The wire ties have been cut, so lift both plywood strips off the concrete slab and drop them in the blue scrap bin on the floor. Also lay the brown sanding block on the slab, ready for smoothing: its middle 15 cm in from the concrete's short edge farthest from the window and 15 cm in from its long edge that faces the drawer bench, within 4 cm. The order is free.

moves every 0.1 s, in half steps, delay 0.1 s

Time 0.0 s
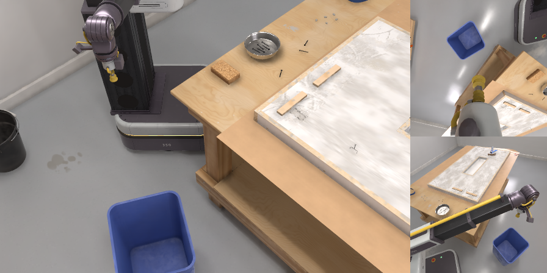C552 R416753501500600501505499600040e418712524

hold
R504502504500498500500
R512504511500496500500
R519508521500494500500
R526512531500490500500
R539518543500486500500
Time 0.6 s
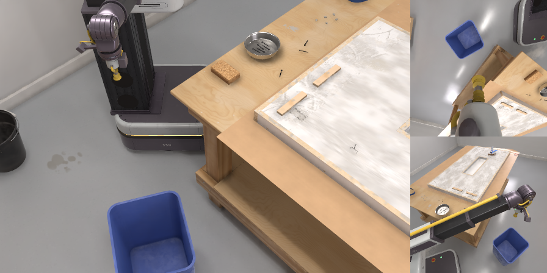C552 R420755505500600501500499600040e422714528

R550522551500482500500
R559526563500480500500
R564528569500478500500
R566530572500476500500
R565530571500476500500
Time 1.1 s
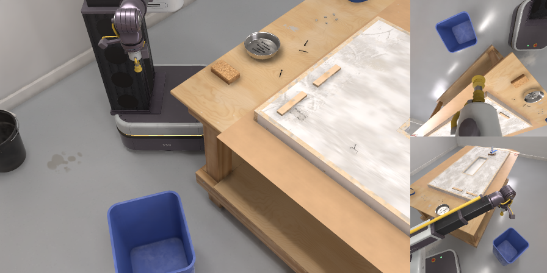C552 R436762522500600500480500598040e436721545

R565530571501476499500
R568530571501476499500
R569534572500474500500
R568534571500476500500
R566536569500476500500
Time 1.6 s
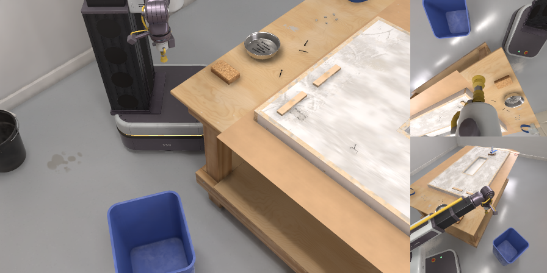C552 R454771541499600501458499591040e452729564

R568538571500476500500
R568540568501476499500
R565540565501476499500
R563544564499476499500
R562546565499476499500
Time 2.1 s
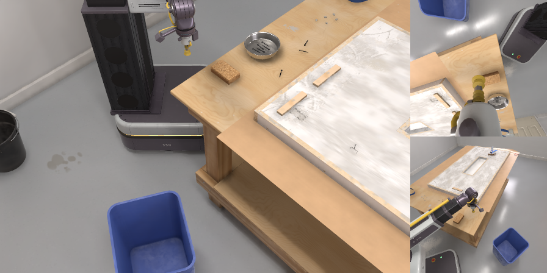C552 R472782559499600500438499579040e466739583

R562548565501476499500
R562550562501476499500
R561554561500476500500
R558560561500476500500
R552564558500478500500
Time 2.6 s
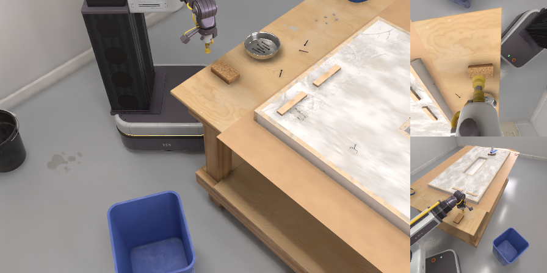C552 R489797577499600500422499563040e479752599

R549570556501482499500
R542572546501490499500
R533570535
R523566522
R514560514
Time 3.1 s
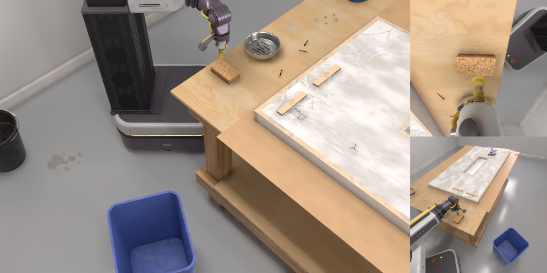C552 R499816588499600501417499556040e487767609

R507546507
R503530503
R503516500
hold
R500500500
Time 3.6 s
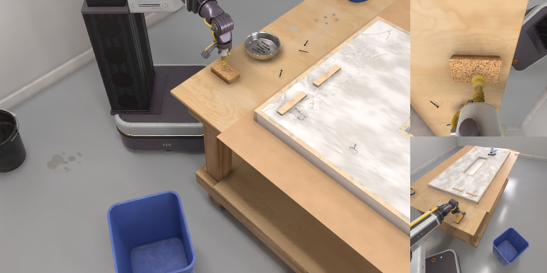C552 R500824589500600501417499556040e488773609

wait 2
R500502500
R501508499
R501510499
R501510499
R501510499
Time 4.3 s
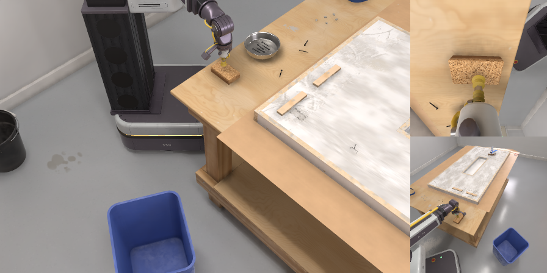C552 R500826588500600501417499556040e488775609

R503512500
R503512500
R501510499
R501510499500498500461
R500512500
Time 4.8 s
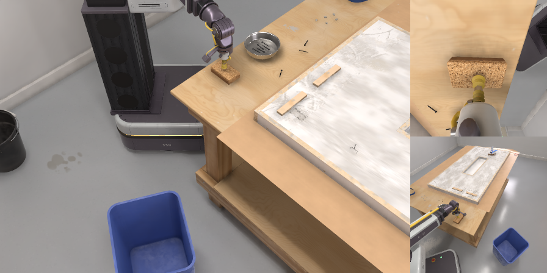C552 R501829588500600501417499555040e489777609

R500512500
R499508499
R499506499
R500508500
R500508500
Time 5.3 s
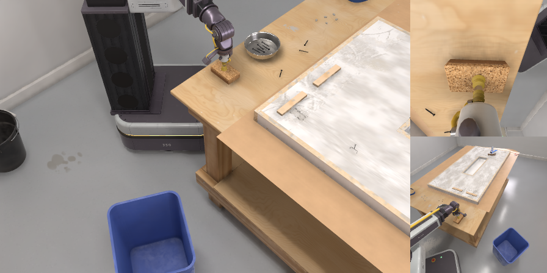C552 R501831588500600501417499555000e488779608

R500500500
hold
hold
hold
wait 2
R501492499
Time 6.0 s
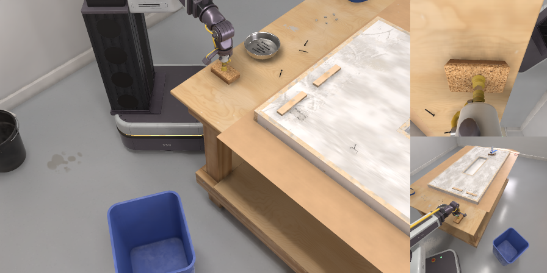C552 R501831588500600501417499555000e488779609

R503482500
R503472500
R501460499
R504448496
R511438491
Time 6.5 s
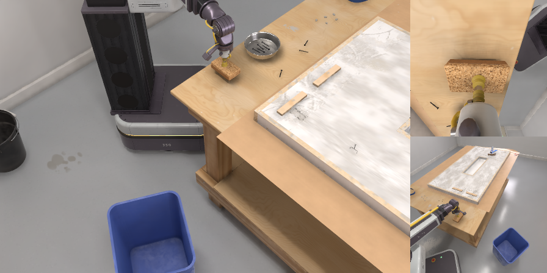C552 R501822587500600501417499555000e489772608

R525430483
R538428472
R549438461
R557448452
R567458448
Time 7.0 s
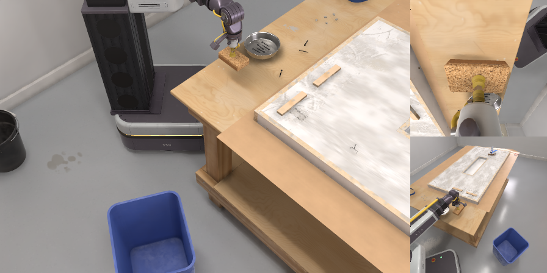C552 R512805579499600501417499555000e499758599

R573468448
R573478448
R574484446
R575488445
R578490442
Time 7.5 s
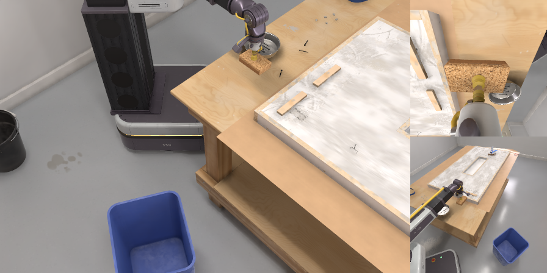C552 R532798564499600501417499555000e518752584

R575494445
R574496443
R571500443
R572502445
R575504445
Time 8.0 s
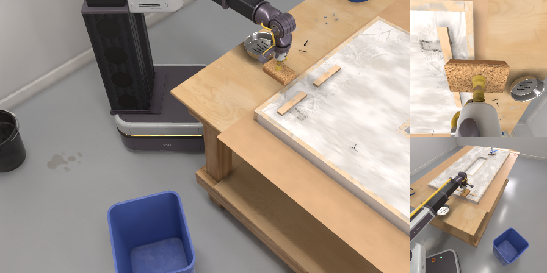C552 R553798549499600501417499555000e538752568

R574506443499500499500
R572510442
R574514441
R572520442
R568526446
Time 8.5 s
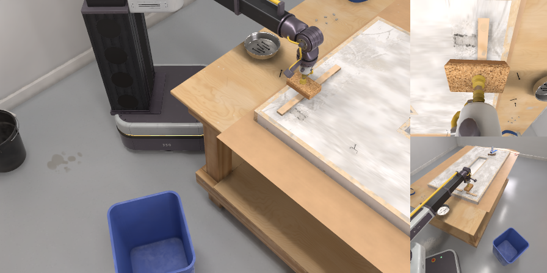C552 R573801533500600500417499555000e558754551

R559532456
R547536468
R532538478
R517536488
R506528494
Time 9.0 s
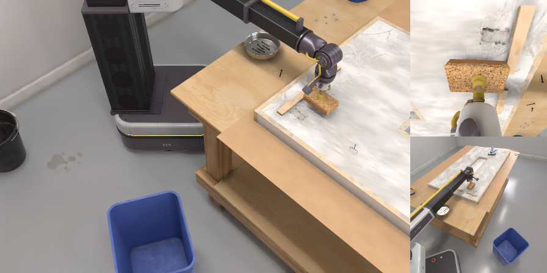C552 R584811525500600500417500555000e568763543

R501520499
hold
R500502500
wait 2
R500502500
R500506500
